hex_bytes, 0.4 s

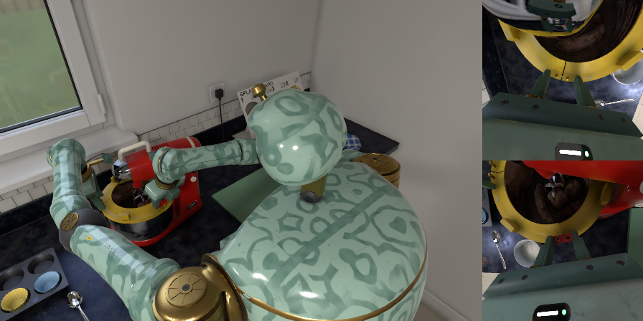R -245 690 692, -31 91 26, 63 0 77, 35. L -443 703 707, 11 98 17, 43 11 -90, 46. Base. Camera 899, 0 61 79, 100 0 0

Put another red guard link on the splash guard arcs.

7F17F3815800800800C5E80080080080080080095B800800800
